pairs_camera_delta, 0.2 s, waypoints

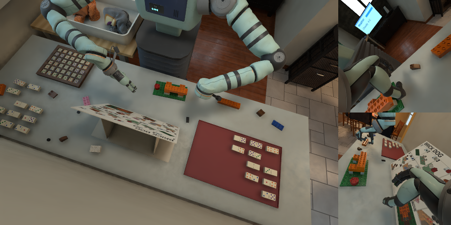R -186 -135 804, 17 18 97, 66 71 -25, 46, tips 12 10 104, 18 68 105, 4 69 105. L 172 -116 896, -7 39 92, -22 89 -39, 23, tips 14 -15 90, 14 -64 91, 5 -36 62. Base. Camera 1597, 6 -39 -92

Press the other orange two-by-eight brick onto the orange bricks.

R: position x=+0 y=+0 z=+0 grip=+1 thumb thumb_x=+0 thumb_y=+0 thumb_z=+0 index index_x=+0 index_y=+0 index_z=+0 middle middle_x=+0 middle_y=+0 middle_z=+0 | L: position x=+45 y=+8 z=+0 rotation rx=-0.5 ry=+0.8 rz=+1.3 grip=+1 thumb thumb_x=+0 thumb_y=+0 thumb_z=+0 index index_x=+0 index_y=+0 index_z=+0 middle middle_x=+0 middle_y=+0 middle_z=-1
